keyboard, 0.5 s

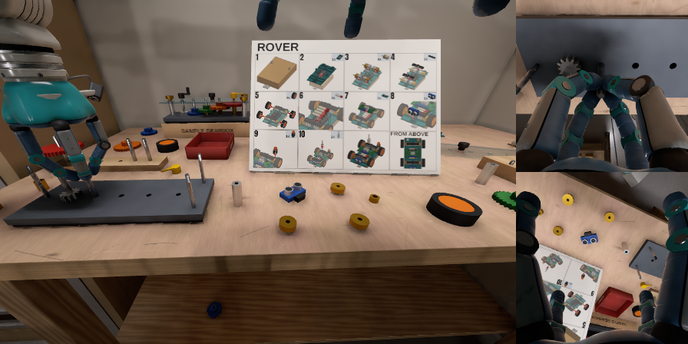R 76 -41 176, 0 100 0, -94 0 33, 126, tips 0 -73 123, 72 0 123, 0 72 123, -72 0 123. L -274 137 254, 0 100 -2, 68 1 74, 6, tips 0 9 123, 10 0 124, 0 -10 124, -10 0 123. Base. Head 19 29. Camera 205, 0 48 88, 100 0 0

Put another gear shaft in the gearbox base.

L> z22 thumb 0 11 0 index 10 0 -1 middle 0 -10 -1 ring -11 0 0
